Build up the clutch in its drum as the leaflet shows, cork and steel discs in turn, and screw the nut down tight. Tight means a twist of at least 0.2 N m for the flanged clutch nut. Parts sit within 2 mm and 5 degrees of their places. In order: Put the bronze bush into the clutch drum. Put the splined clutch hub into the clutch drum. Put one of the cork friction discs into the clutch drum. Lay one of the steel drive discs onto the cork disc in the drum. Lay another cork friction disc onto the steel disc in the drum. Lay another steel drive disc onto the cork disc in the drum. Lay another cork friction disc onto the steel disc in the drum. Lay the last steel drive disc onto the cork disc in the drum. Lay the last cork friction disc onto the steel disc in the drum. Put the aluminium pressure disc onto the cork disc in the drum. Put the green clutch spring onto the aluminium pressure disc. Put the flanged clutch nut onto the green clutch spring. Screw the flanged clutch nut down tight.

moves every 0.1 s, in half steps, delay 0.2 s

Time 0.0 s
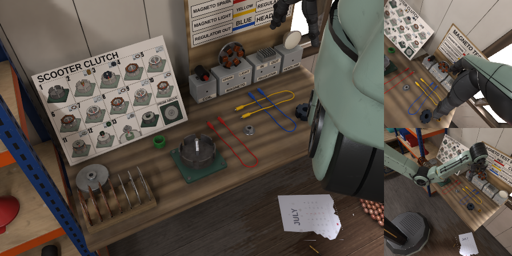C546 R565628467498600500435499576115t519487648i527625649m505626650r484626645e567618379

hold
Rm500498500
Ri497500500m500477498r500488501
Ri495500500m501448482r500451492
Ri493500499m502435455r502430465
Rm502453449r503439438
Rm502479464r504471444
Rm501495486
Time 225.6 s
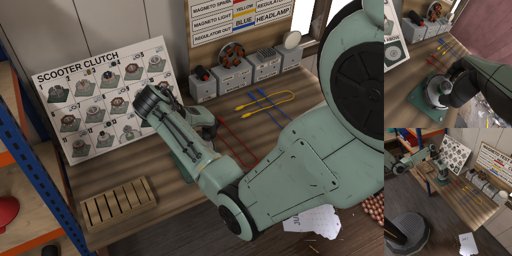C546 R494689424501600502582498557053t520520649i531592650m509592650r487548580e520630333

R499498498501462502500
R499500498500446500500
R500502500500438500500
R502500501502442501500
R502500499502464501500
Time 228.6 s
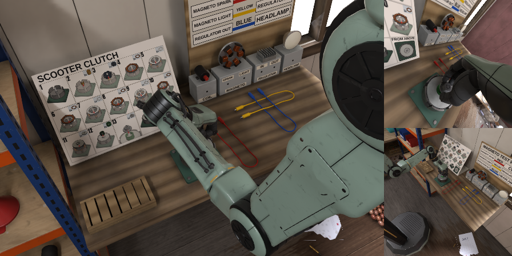C546 R494687425500600504570498571030t519527649i532574651m508577651r487548580e525633327

Rt501512498i499496498m500495498r500500496
Ri499495499m500494499
Rt501507499r500501497
Rt500506499i499495499m500494499
Rt501507499i499495499m500495500r500501497
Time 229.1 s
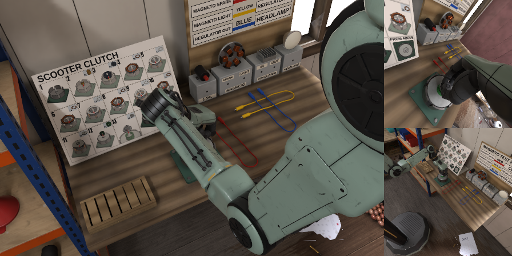C546 R494688425499600502571499571015t520537647i531569649m508574648r487548576e524632328

Rt501508498i499494498m500495499
Rt501509498i499493498m500494499
Rt500509498i499493499m500495499r500500499
Rt500510498i498493499
Rt500512497i498493499m500496499r500500499
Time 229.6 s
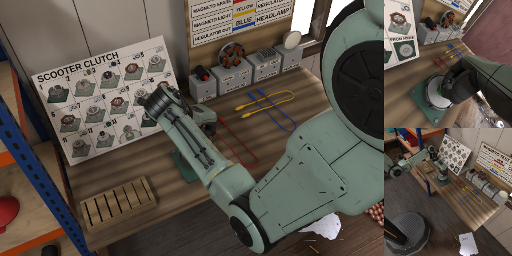C546 R494688425497600501570501571009t522539647i531567648m508569647r487550573e525633328

Rt499513497i498491498m500494499r500501499
Rt499514496m500494498r500501498
Rt499515496
Rt499516495i498491497m500492497
Rt499516495
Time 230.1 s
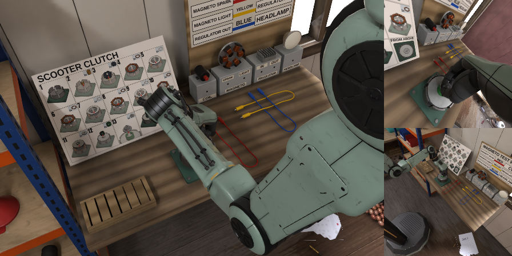C546 R494688425497600502570501571007t523541647i531565649m508569648r487551571e525633328

Rt499517495i498489497m499490497r500500499
Rt499517494i498489496m499489496
Rt499518494m499488497
Rt499519493i498493497r500501499
Rm500487496
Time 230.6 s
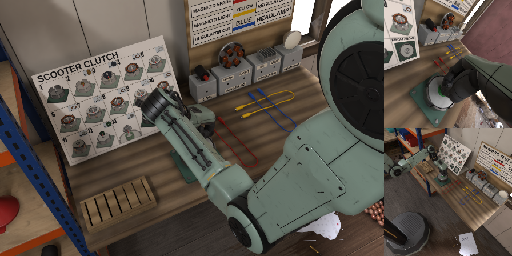C546 R493688425500600503570498572002t523544646i530559647m507570647r487551570e524632328

Rt499519493m500486496r500501499
Rt499519493i498493498
Rr500500499
hold
Ri499494497
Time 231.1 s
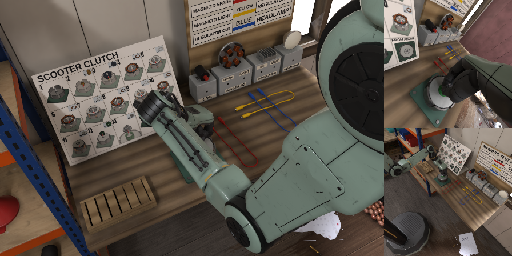C546 R493688425501600504571496571000t523545645i529558647m506571648r487552568e523632329

hold
Rm501485495
Rt499519492i499492497m501484495
Rt499519493i499492497
hold
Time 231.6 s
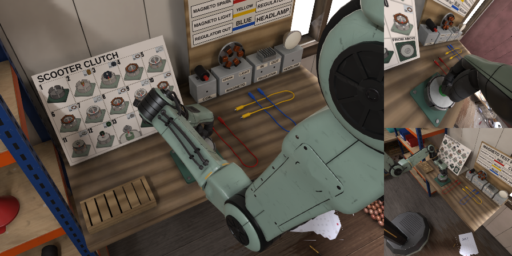C546 R492688425501600502570498571000t524546646i529559647m507572648r487552568e523632329

hold
Rm500483495
hold
hold
hold
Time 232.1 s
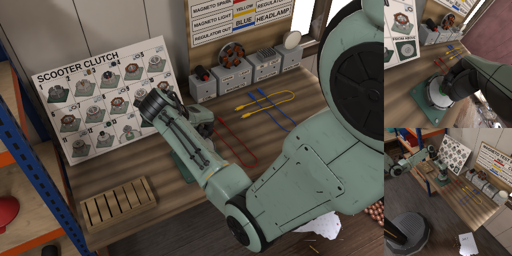C546 R493688425500600502569498572000t527548645i530561648m507571648r487552568e524632329

hold
hold
hold
Ri497489496
hold
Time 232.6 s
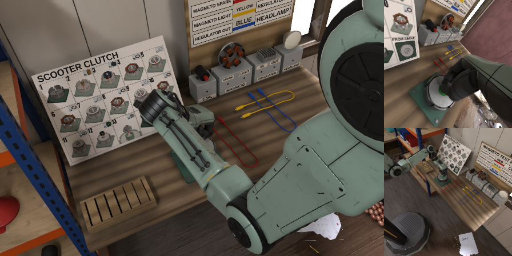C546 R493688425501600503570497572000t527548645i530562648m506570648r487552568e524632328

hold
hold
hold
Rt494517493i497487495
hold
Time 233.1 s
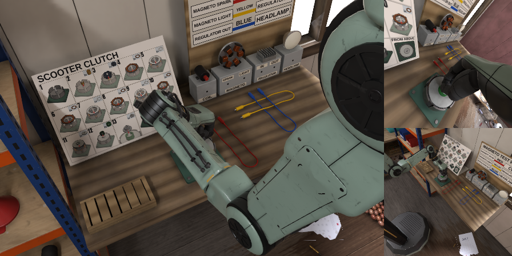C546 R493688425501600504570497572000t529549645i530563649m506568649r487552568e524632328

Rm501486494
hold
R505518496t492513496i497485494m500485493
R503512497t493500501i499497498m500496497r500499504
R503506497t489483504i500511499m501510499r500499506
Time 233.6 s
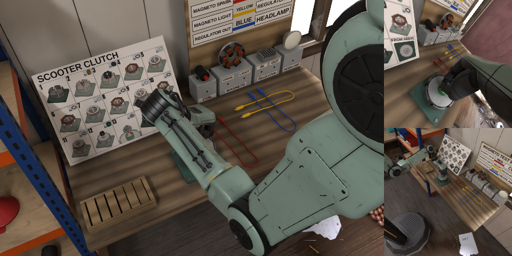C546 R493687424499600503570499571000t531551644i531566651m507570650r487552568e524633328

R503502495t489474504i502521500m501515500r500496509
R503500497t489474503i501520500m501517500r500498508
R503502497i500517500m500513500r500499506
R502502499t499496500i499507500m500510501
Ri499501500m500501500
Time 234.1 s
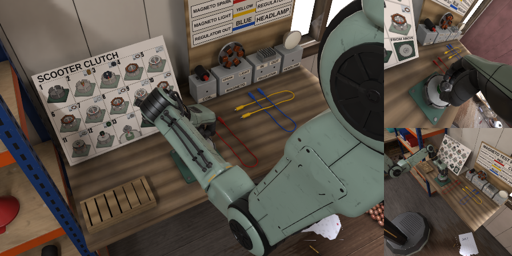C546 R493687424500600502570499571041t520525649i532585650m508585649r487548578e524633328

Rt501502500
Ri500498500m500497500
Ri500499500
hold
hold
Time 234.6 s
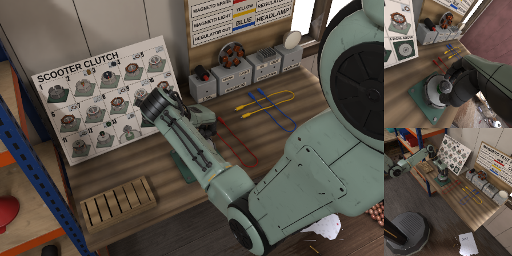C546 R494687424500600502570499571045t519524649i531588650m508588650r487549580e524633328

hold
R500498500
hold
R500500500
hold
Rt500501500m500499500
R501500502500494500500t500504500i500496500m500496500
R503500503500486500500i500498500m500498500
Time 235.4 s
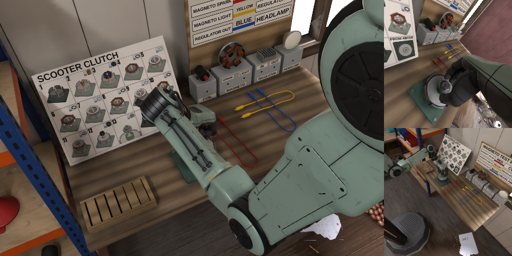C546 R494687424500600502570499571045t519524649i531588650m508588650r487549580e524633328

R502500501500464500500t500501500i499500500
R500500500500442500500t500502500i500498500m500499500
R502500499500432500500t500506499i500496500m500497500r500500499
R502500499501434502500t500501500i500499500m500498500r500499500
R500500500502438501500i500501500m500500501r500499500
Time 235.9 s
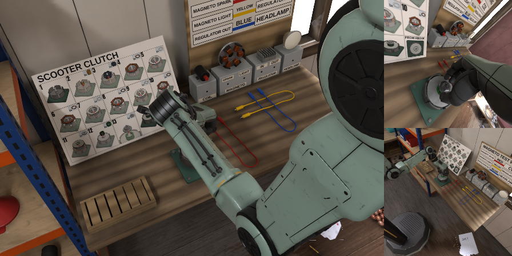C546 R494687424500600501549499587040t519527649i530586650m508585650r487549580e529634323

R501500502502440501500i500501500m500501500r500500501
R501500502501444502500t500499500
R500500500501446502500i500499500
R500500500501446502500
R502500499500446500500
